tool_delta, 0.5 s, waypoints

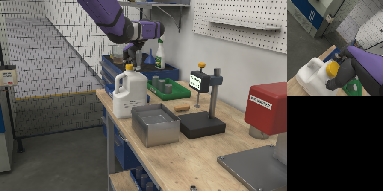R -62 325 1298, 2 100 1, -56 0 83, 70, tips 15 5 122, 21 89 123, 4 90 123, -12 91 120, -28 91 104. Base. Camera 593, 1 35 94, 100 -3 0

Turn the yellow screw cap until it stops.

R502501498500503479499t500500500i500500500m500500500r500500500l500500500 B500500500
